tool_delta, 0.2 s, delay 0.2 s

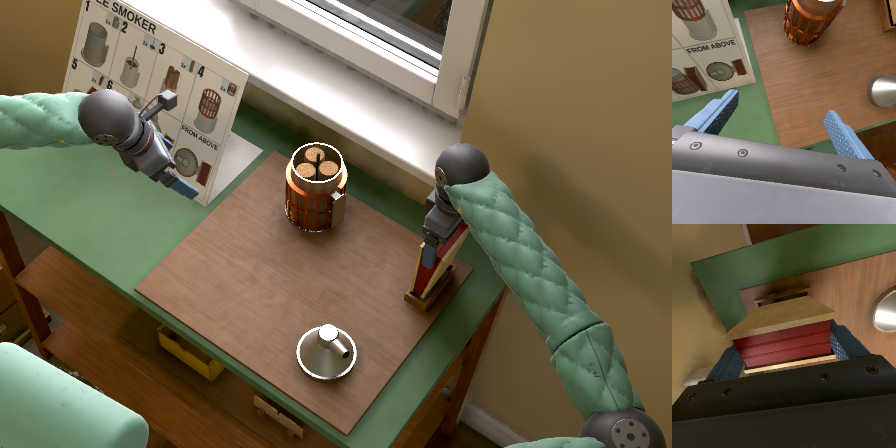R 265 1377 965, 0 100 0, -58 0 -82, 92. L -216 1297 1052, 44 87 23, 47 -1 -88, 110. Camera 2320, 4 81 59, 100 -5 0

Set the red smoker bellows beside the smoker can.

R469504468500500506490 L500500500
